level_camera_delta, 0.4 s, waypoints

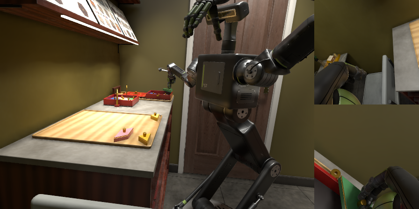R 125 236 1856, 1 100 8, 11 -8 99, 3, tips 14 38 124, 24 57 125, 6 54 125, -10 43 56, -22 42 51. L 136 -81 634, 0 100 0, 93 0 38, 96, tips 15 12 123, 21 -106 124, 4 -106 125, -13 -107 122, -28 -104 102. Base. Camera 1196, 1 22 98, 100 -4 0

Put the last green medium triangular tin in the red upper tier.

R500503500501501500497t501513496i498491497m500494497r499500500l500500500 L500500500500500500500 B500500500
